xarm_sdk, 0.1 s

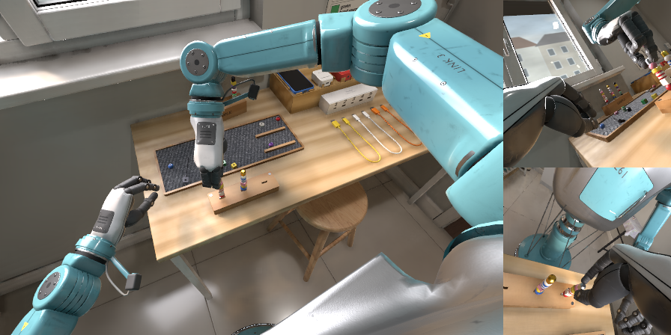R 452 -115 99, -1 -1 -100, -83 56 0, 6, tips 15 32 125, 15 62 126, 7 43 74. L 519 21 55, 50 -64 -59, -54 30 -79, 2, tips 15 -38 124, 21 -55 125, 4 -56 125. Base. Camera 166 -36 523, 52 -29 -80, -49 -87 0
right.set_servo_cartesian([452.2, -115.0, 99.2, -180.0, -0.7, -124.0])
right.set_gripper_position(53)
right.move_thumb(15.0, 31.5, 124.8)
right.move_index(15.4, 61.7, 125.8)
right.move_middle(6.6, 43.3, 74.1)
left.set_servo_cartesian([519.3, 21.5, 55.0, -126.8, -11.4, -133.9])
left.set_gripper_position(21)
left.move_thumb(14.8, -38.1, 124.2)
left.move_index(21.0, -55.3, 125.3)
left.move_middle(4.2, -55.6, 125.4)
base.move(0.0, 0.0, 0.0)

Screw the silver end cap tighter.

right.set_servo_cartesian([452.3, -115.1, 99.2, -180.0, -0.7, -124.0])
right.set_gripper_position(0)
right.move_thumb(14.9, 35.0, 124.8)
right.move_index(15.9, 58.0, 125.7)
right.move_middle(6.6, 43.3, 74.3)
left.move_thumb(14.6, -38.5, 124.3)
left.move_index(21.0, -55.5, 125.4)
left.move_middle(4.3, -55.9, 124.9)
base.move(0.1, -0.2, 0.0)
